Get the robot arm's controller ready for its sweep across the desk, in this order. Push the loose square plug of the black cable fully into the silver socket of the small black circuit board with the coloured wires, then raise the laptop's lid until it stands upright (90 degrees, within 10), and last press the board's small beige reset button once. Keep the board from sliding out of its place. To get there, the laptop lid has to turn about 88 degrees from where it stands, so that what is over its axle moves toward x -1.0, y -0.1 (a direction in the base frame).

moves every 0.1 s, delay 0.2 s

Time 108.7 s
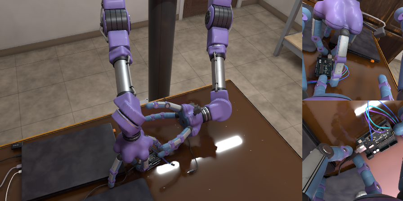C546 R489722379505600497567494426005t500487678i616500677m500512678r384500677 L506699401407509464479408533195t500610679i610500679m501390679r390500679

R502500501 L499499501m497501500
R501500500500500500500 L501499500500500502500
R500501500 L502497500
L504497501
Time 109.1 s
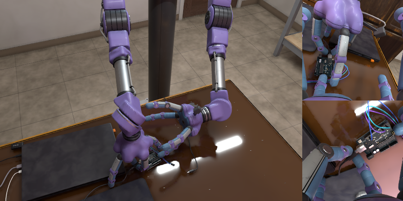C546 R488722379505600497567494426005t500487678i616500677m500512678r384500677 L507699400407509464479408533195t500610679i610500679m499391679r390500679

L505496498500500502500
L505497496500499501500m501500500
R500500500500501500500 L503499497m502499500
R500500499500503500500
